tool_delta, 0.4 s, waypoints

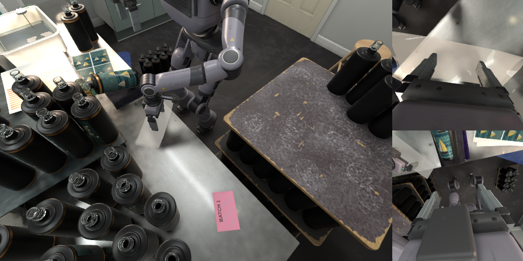R -247 406 745, 0 100 0, -64 0 76, 94. L -153 691 484, 0 100 0, -17 0 -99, 94. Camera 705, 2 85 52, 100 -2 0

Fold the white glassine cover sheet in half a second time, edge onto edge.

R500500500 L502498503500500535500
